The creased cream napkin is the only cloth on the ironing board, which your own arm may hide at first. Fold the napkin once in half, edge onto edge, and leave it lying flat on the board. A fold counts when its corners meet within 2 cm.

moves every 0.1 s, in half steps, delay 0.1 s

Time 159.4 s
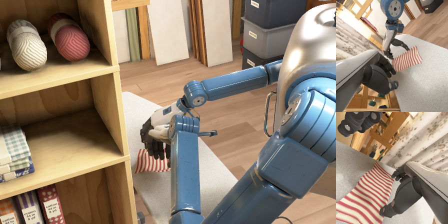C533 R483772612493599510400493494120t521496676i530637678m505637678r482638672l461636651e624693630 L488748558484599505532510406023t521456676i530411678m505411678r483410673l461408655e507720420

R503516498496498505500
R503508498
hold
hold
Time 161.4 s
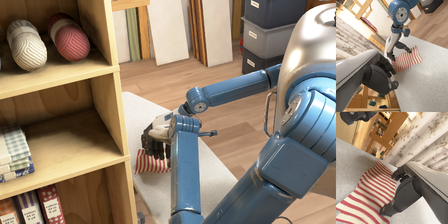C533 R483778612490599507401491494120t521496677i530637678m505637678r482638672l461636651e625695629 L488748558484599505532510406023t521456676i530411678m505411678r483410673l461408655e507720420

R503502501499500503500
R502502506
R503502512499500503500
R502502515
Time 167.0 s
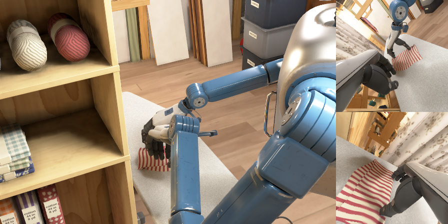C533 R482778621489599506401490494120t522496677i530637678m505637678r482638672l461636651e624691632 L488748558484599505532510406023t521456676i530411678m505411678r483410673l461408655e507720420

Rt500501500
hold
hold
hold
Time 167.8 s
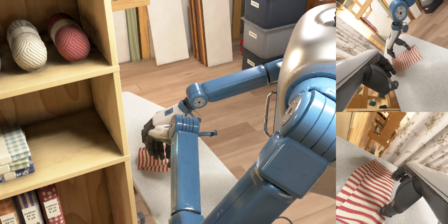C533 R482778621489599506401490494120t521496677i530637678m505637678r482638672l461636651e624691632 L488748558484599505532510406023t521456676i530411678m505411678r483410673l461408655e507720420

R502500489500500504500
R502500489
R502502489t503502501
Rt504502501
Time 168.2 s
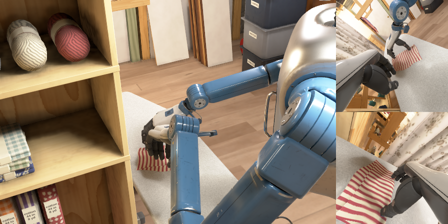C533 R482778620488599507401489493120t519496676i530637678m505637678r482638672l461636651e625692631 L488748558484599505532510406023t521456676i530411678m505411678r483410673l461408655e506720420

Rt505502501
Rt506501500
Rt507501500
hold
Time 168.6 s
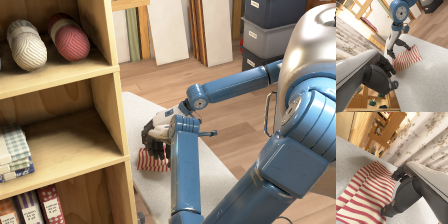C533 R482778619489599507401489493120t518496677i530637678m505637678r482638672l461636651e625692631 L488748558484599505532510406023t521456676i530411678m505411678r483410673l461408655e507720420

Rt507502501
R501492494498500501500
R502480496499500498500
R503462498501498497500t501500500
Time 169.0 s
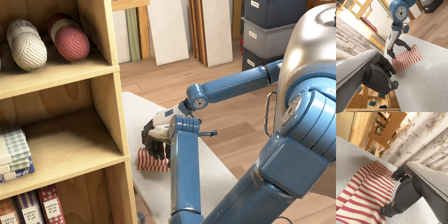C533 R482778619489599506401490493119t524497677i530637678m505637678r482638672l461636651e625691632 L488748558484599505532510406023t521456676i530411678m505411678r483410673l461408655e507720420

R506446498500496496500t497499500
R511440498500496496500t496499499
R513440499500496493500
R516442499500494493500t498499500
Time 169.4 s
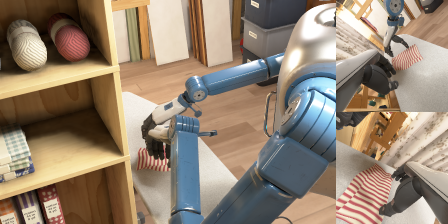C533 R484769619492599506401493491119t523497677i530637678m505637678r482638672l461636651e625686636 L488748558484599505532510406023t521456676i530411678m505411678r483410673l461408655e507720420

R520444501499494491500t499499500
R519456500500496493500
R513468499500498496500
R508484497
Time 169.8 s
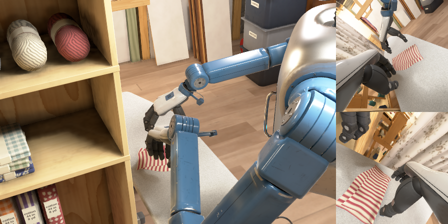C533 R487758620497600507401498487120t521496677i530637678m505637678r482638672l461636651e626678640 L488748558484599505532510406023t521456676i530411678m505411678r483410673l461408655e506720420

hold
L501498497
hold
hold
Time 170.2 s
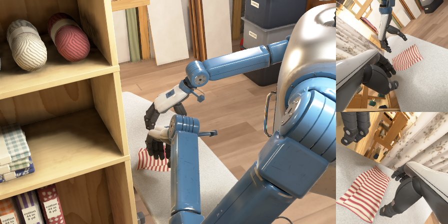C533 R488756620498600506401499487120t521496676i530637678m505637678r482638672l461636651e626677641 L488748558484599505532510406023t521456676i530411678m505411678r483410673l461408655e507720420

hold
hold
R502498499
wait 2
R501498494
R497502488502500499500
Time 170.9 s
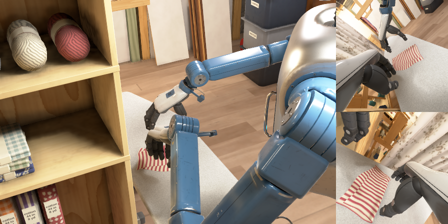C533 R488757620498600506401499487120t521496676i530637678m505637678r482638672l461636651e627677641 L488748558484599505532510406023t521456676i530411678m505411678r483410673l461408655e506720420

R493508478503500501500
R487518465503502501500
R482528457506502501500
R481536452506502501500
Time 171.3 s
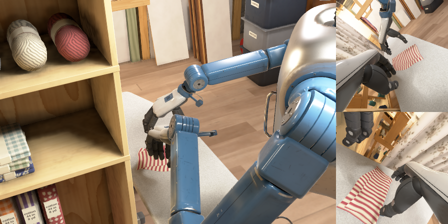C533 R486760615498600507401499488120t521496676i530637678m505637678r482638672l461636651e625680639 L488748558484599505532510406023t521456676i530411678m505411678r483410673l461408655e506720420

R484540456506502501500
R485544462507504503500
R488548470507504503500
R493548478506502501500 L503498498
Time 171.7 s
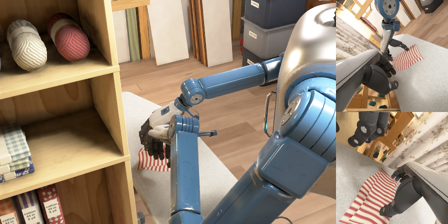C533 R482769607497599511400498490120t521496676i530637678m505637678r482638672l461636651e620691632 L488748558484599505532510406023t521456676i530411678m505411678r483410673l461408655e506720420

R498542485506502501500
R499530491
R501520494504500502500
R501508497
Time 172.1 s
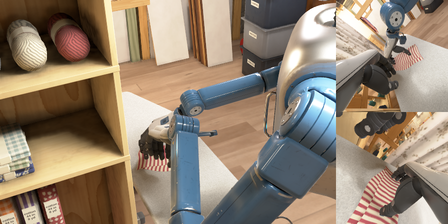C533 R481777605497599514400498491120t521496676i530637678m505637678r482638672l461636651e619697627 L488748558484599505532510406023t521456676i530411678m505411678r483410673l461408655e507720420

R502502496
hold
hold
hold
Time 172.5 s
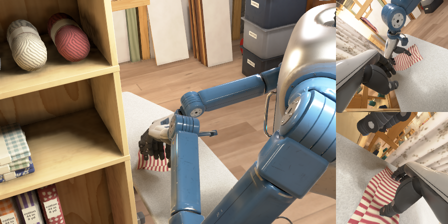C533 R481778605496599515400498491120t521496676i530637678m505637678r482638672l461636651e619698626 L488748558484599505532510406023t521456676i530411678m505411678r483410673l461408655e507720420

hold
hold
R502496499
hold
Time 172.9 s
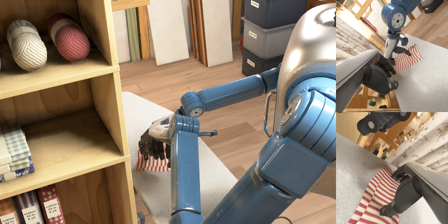C533 R481778605496599515400498491120t521496676i530637678m505637678r482638672l461636651e619698626 L488748558484599505532510406023t521456676i530411678m505411678r483410673l461408655e507720420

hold
hold
hold
R501502497
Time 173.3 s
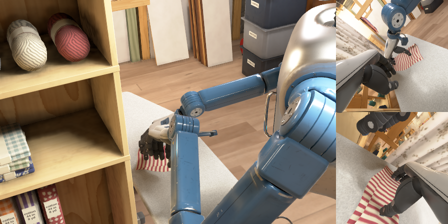C533 R481778605496599515400498491120t521496676i530637678m505637678r482638672l461636651e619698627 L488748558484599505532510406023t521456676i530411678m505411678r483410673l461408655e507720420

R501508497
R501508497
R502506499
R502504499
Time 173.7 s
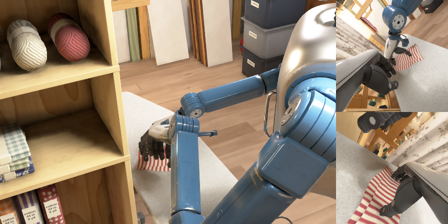C533 R481780605497599515400498491121t521495676i530637678m505637678r482638672l461636651e619699626 L488748558484599505532510406023t521456676i530411678m505411678r483410673l461408655e507720420

hold
R502502499 L501498497
hold
Rt501501500
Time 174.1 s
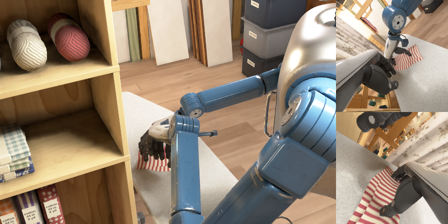C533 R481780605497599515400498491121t521495676i530637678m505637678r482638672l461636651e618699626 L488748558484599505532510406023t521456676i530411678m505411678r483410673l461408655e507720420

Rt501502501
hold
hold
hold
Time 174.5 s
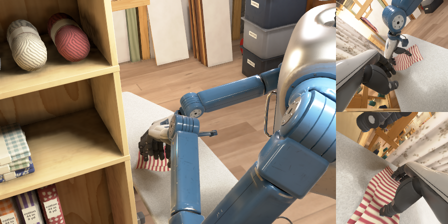C533 R481780605497599515400498491121t521495677i530637678m505637678r482638672l461636651e618699626 L488748558484599505532510406023t521456676i530411678m505411678r483410673l461408655e507720420

hold
Rt501502500
hold
Rt501503500
